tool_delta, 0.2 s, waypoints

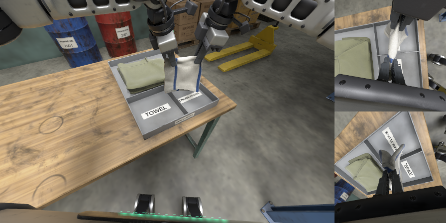R 109 239 435, -23 96 17, 16 21 -96, 8. L 21 238 417, 26 93 26, 17 22 -96, 8. Base. Head 3 52. Camera 462, 0 78 62, 100 0 0

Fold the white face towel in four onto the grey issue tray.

R501500500500500499497 L500500500500500499496 B507500556 E499500
